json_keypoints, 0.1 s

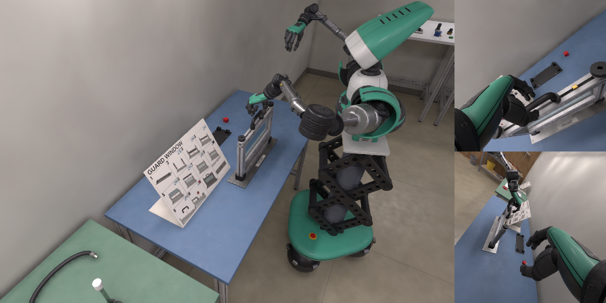R 371 -350 1213, 14 22 -97, 51 82 26, 44, tips 15 17 124, 23 76 126, 6 76 125, -10 40 66, -21 39 60. L 480 77 1050, 0 0 -100, -97 26 0, 28, tips 15 -25 125, 24 -69 126, 7 -68 125, -10 -41 64, -22 -39 59. Base. Camera 330 1205 1791, 19 -73 -65, -97 -25 -1
{"right": {"points": [354.1, -375.8, 1328.9, 354.8, -375.9, 1204.8, 387.1, -323.5, 1221.2], "thumb": [14.8, 17.3, 124.3], "index": [23.4, 75.9, 125.8], "middle": [6.4, 76.1, 124.9], "ring": [-10.0, 40.5, 66.0], "little": [-21.5, 39.0, 59.8]}, "left": {"points": [479.9, 77.4, 1170.5, 456.5, 83.7, 1050.5, 503.2, 71.2, 1050.5], "thumb": [15.4, -24.9, 124.6], "index": [23.8, -68.6, 126.0], "middle": [6.9, -68.0, 125.5], "ring": [-9.6, -40.8, 63.8], "little": [-21.8, -39.3, 58.5]}, "base": [0.0, 0.0, 0.000]}

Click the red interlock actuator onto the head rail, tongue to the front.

{"right": {"points": [354.3, -375.8, 1337.6, 355.0, -376.1, 1213.4, 387.3, -323.6, 1229.9], "thumb": [14.4, 17.3, 124.3], "index": [23.9, 76.2, 125.8], "middle": [6.4, 76.4, 125.4], "ring": [-10.0, 40.5, 66.2], "little": [-21.2, 39.0, 59.8]}, "left": {"points": [480.1, 77.3, 1178.2, 456.9, 83.6, 1058.2, 503.1, 71.2, 1058.1], "thumb": [14.5, -25.9, 124.6], "index": [23.8, -68.7, 126.0], "middle": [6.8, -68.1, 125.5], "ring": [-9.6, -40.7, 65.5], "little": [-21.3, -39.5, 59.1]}, "base": [0.0, -0.1, 0.000]}
